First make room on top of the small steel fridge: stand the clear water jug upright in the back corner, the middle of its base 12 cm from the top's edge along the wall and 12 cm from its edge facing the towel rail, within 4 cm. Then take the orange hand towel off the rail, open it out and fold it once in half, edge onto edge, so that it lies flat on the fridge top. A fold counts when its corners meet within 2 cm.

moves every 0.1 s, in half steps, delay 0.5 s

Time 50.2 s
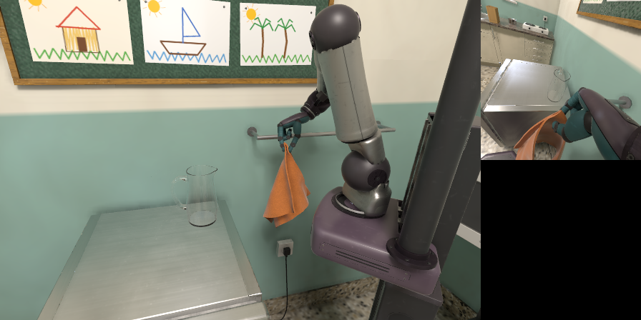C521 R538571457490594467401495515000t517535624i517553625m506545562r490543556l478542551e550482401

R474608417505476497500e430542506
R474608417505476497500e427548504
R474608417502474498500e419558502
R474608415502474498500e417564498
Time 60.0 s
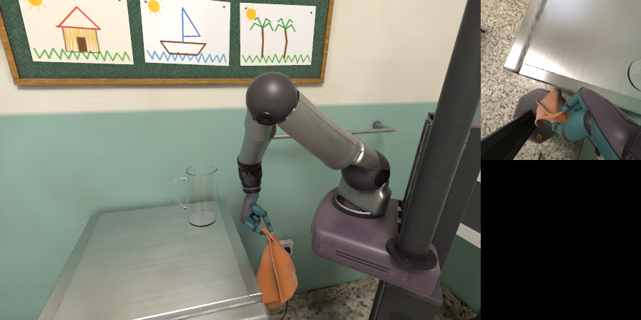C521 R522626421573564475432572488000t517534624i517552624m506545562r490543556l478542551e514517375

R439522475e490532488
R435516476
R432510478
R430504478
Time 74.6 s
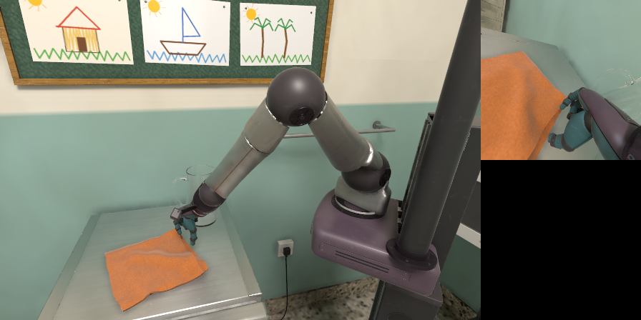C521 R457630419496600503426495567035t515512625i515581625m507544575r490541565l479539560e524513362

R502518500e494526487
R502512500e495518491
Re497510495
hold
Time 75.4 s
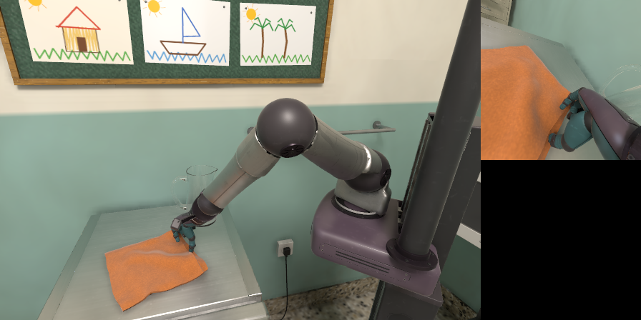C521 R455637420496600503423495564036t514512624i515581625m507544575r490541565l479539560e520523357

R502504502495498493500t501501500
hold
hold
hold
hold
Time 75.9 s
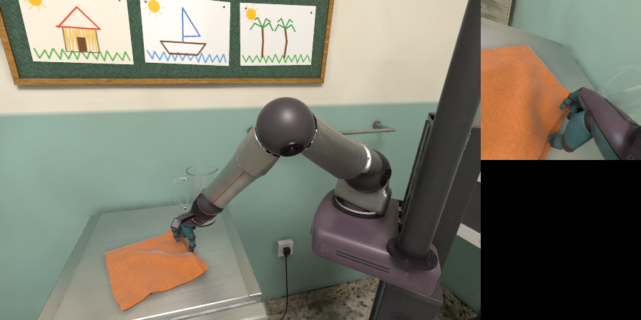C521 R455638420496600503423495564036t515512624i515581625m507544575r490541565l479539560e520523358

hold
R502504502500502500500t501488500i500514500
R501504504500504500500t501484500i500518500
R499504506500506500500t500483500i500519499
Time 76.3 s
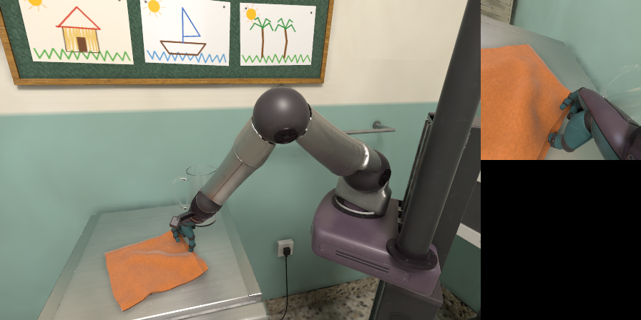C521 R455637420499600501423499564035t515512624i515581625m507544575r490541565l479539560e519519363

R499504506t500487499i500515498
R497504508498504500500i501511498
R499504508498504500500t500503500i501498500m500500499
R499502508500506500500t500516501i501483502m500500497r500500498l500500498
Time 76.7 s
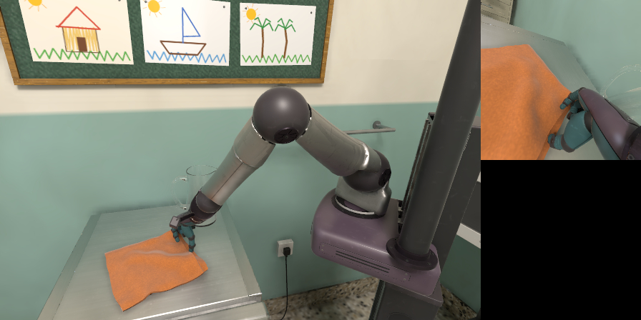C521 R455637420499600501423498564046t516505625i515588626m507544575r490541565l479539560e519520363

R499502508500506500500t501529500i501471501r500500497l501500497
R499502508500506498500t501531499i501469500m500500497
R501504506t501518498i501481498m500500497r500500497l501501497
R501506504t500517496i501481495m500500497r500500497
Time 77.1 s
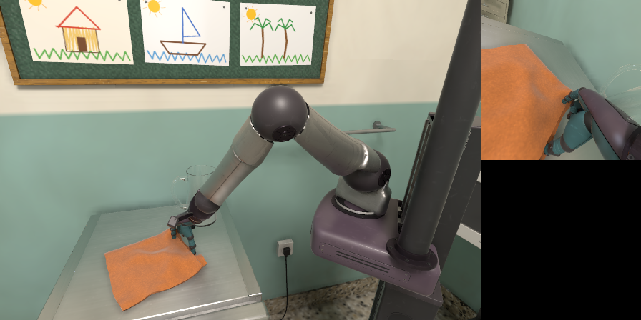C521 R454638421498600501425498566062t515495624i515599625m507544574r490541565l479539560e518519365

Rt500510498i501488497m500500497l500500498
Rt500505499i500494499m500500497r500500497l500500498
Rt499498501i499501501m500500497l500500498
Ri499502501m500500497r500501498l500501498
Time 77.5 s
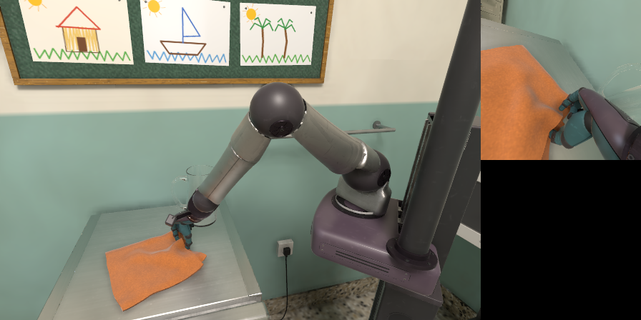C521 R453637423498600502427498569018t516525624i516572626m507544571r490541562l479539557e517517368

Rt499497501i499503501m500500499r500501500l500501500
Rt500498501m500500502r500501502l500500501
Rt500498501m500500504r500500503l500499502
Rr500499503l500499503
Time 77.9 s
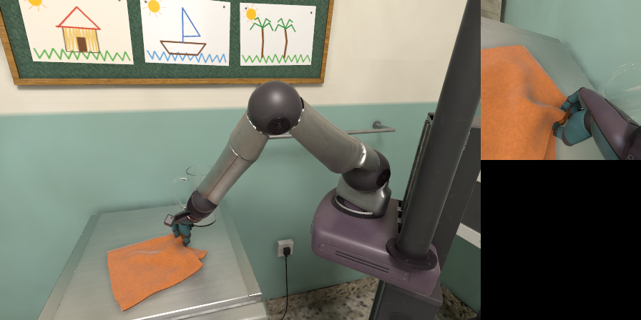C521 R453638423499600501427498569007t516531623i516563623m507544567r490541559l479540554e517517369

Ri499503501m500500503r500499503
Rm500500503
R504502501500502500500t500499500r500500502l501500501
R504500501l501500501
Ri500503501m499500501
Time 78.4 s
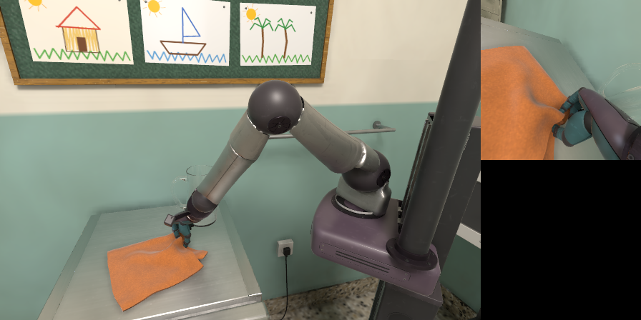C521 R453638423499600501427498569010t515529624i516563624m507544568r490541561l478540555e517517369

Rm499500501r499500501l500500501
R504502503
Rm500500501
Rr500500501
Rt500499500l500500501
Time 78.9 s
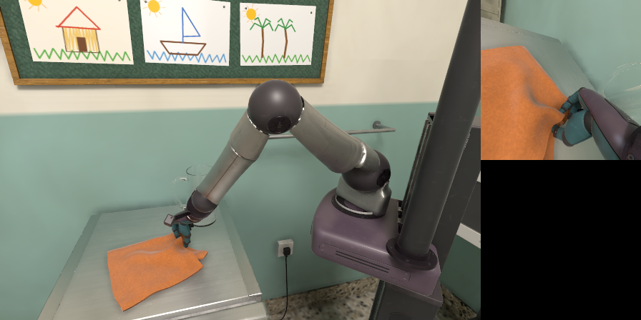C521 R453637423499600501428498569011t515528624i515564624m507544571r491541564l479540557e517517369

Rt500496500i499505501m500500501
Rt500490501i499511502r500500501
Rt500486501i499516501m500500502
Rt501487501i500516501
Rt501489500i500515500
Rt501492499i500511499
Ri500508499
hold
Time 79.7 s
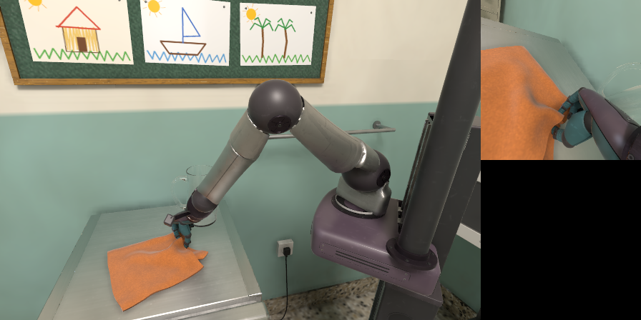C521 R453637423499600501428498569019t514522624i515568625m506543573r490540565l478540559e517517369

hold
Rt500501500i500502501
Rt500507500i500494501m500500499
Rt500513500i500488500m500500497r500500497l501500498
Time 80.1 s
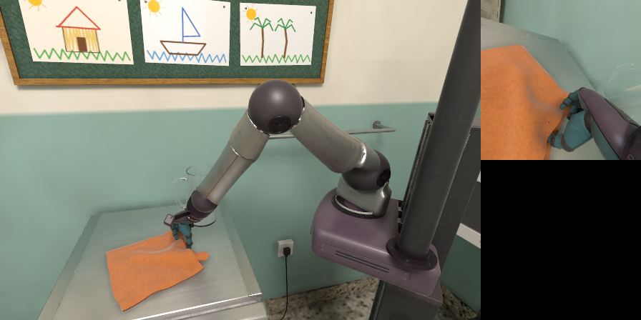C521 R453637423499600501428498569039t515509624i515584625m506543574r490540566l478540559e517517369

Rt501518499i501482499
Rt501515499i502483499m500500497r500500497l501500497
Rt500509499i501490499m500500497r500500497
Rt500505499i500494499m500500497l501500498
Rt500502500i500497500m500500497r500500497l500500498
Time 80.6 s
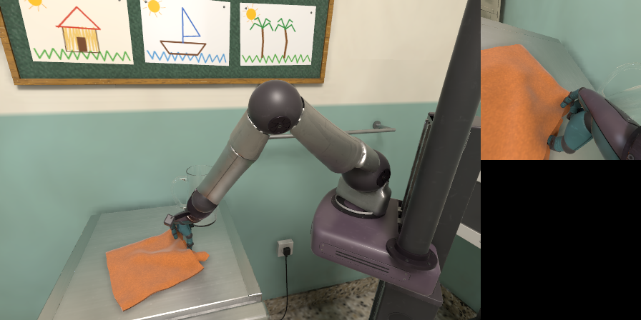C521 R453637423499600502428498569038t515511624i515585625m506543574r490540566l478540559e517517369

Rt500499501i500499501m500500497l500500498
Ri500500501r500501498l500501498
Rt500498501i500501501l500501499
Rt500490501i499509501m500500502r500500502l500500502
